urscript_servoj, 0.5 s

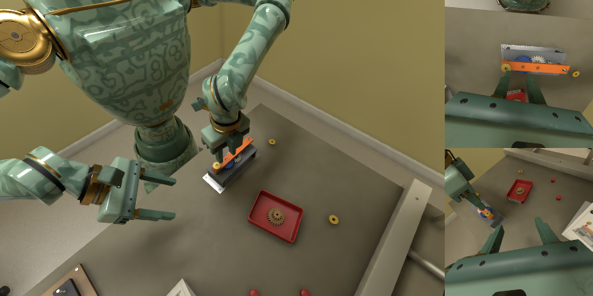R joints 49 74 -45 127 -114 50 -16, 484 -225 176, 51 58 -64, 76 -66 0, 66. L joints 112 2 -111 85 -101 84 -136, 475 -35 125, 2 1 -100, 18 98 1, 34. Torso joints 286. Base. Camera 676 -265 588, -39 42 -82, 73 68 0
servoj([0.8471, 1.2951, -0.7798, 2.2163, -1.9871, 0.8789, -0.2788]) # right
rq_move(102) # right
servoj([1.9516, 0.0422, -1.9434, 1.4883, -1.7556, 1.4686, -2.3752]) # left
rq_move(177) # left
set_torso([0.286])
set_base([0.000, 0.000, 0.0000])

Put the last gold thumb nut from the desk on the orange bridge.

servoj([0.8471, 1.2939, -0.7807, 2.2153, -1.9882, 0.8800, -0.2789]) # right
servoj([1.9579, 0.3630, -1.9598, 1.6678, -1.8275, 1.4952, -1.3953]) # left
set_base([0.000, 0.000, 0.0002])
